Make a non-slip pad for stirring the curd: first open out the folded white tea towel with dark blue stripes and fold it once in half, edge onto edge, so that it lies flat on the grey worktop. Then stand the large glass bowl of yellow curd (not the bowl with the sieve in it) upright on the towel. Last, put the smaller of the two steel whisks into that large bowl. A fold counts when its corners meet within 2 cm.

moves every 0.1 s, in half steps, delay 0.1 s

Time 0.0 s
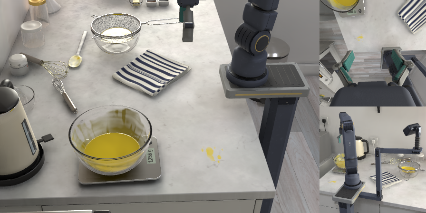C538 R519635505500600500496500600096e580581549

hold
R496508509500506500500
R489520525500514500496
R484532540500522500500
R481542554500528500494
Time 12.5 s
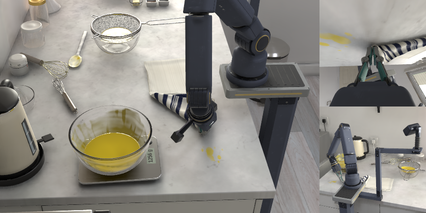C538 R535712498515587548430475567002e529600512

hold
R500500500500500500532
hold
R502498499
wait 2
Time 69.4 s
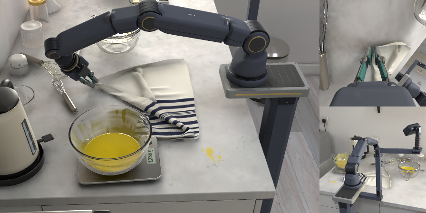C538 R445711558536582544553443563009e495638533

hold
hold
hold
hold
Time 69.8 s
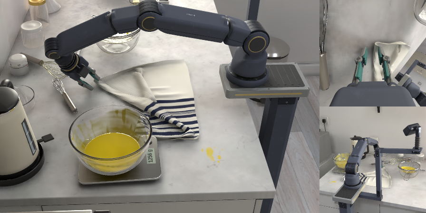C538 R445711558536582544553443563028e495638533

hold
hold
R501488502490498506500
R502476503481496514500
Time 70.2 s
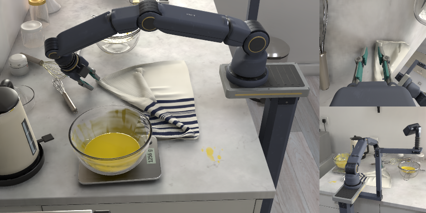C538 R445711557536583544553444564028e495638533

R504472507474496518500
R506472506472496519500
R509474506472494519500
R510480505472494519505
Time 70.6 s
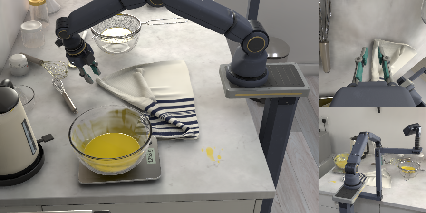C538 R446705559522594527557465575028e501622539

R509488511472494519500
R508494514472494519503
R509498515472494519500
R510500517474494518500
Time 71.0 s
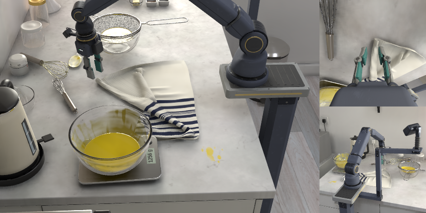C538 R448702561506600507556490582033e509610548

R510502517474494518500
R509502515472494519500
R507504515474494518503
R506508513477494516500
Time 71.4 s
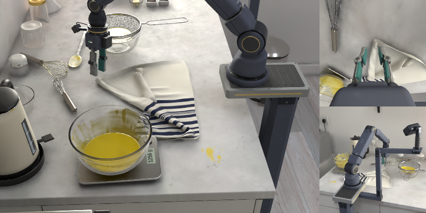C538 R450703565492599487552515584031e515605560

R505514509485496509500
R505522504
R502526503e495512515
R500526500
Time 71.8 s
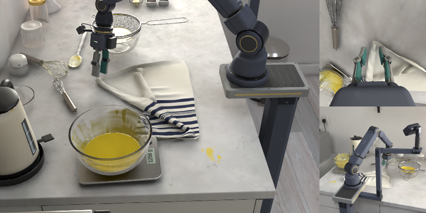C538 R451707566487597478549526583034e517606568

R500526500
R499522498
R496514498
R495506496501500502495
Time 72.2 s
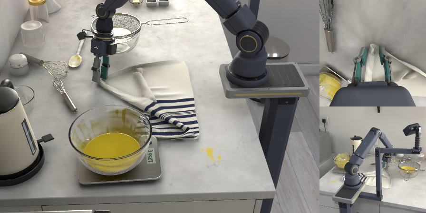C538 R451712566487597478549526583034e515609570

R497502495503500501500
R497500495503500498491
R497498495507500496500
R496496493510500494487
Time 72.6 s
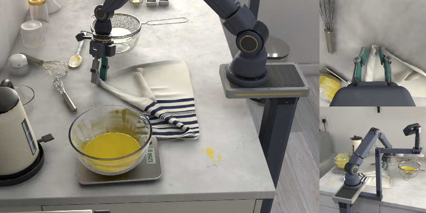C538 R450712565488597480549524584034e514609568

R496492493512500493500
R497494495512500493492
R497496495512500493500
R497498495512500493496
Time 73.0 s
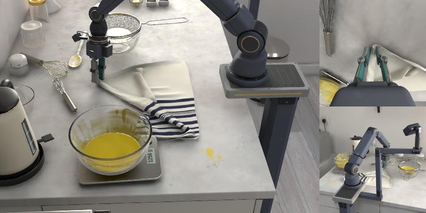C538 R450711564493599488550514586017e512609562

R498498497509500495500
R499498498505500497500
hold
hold
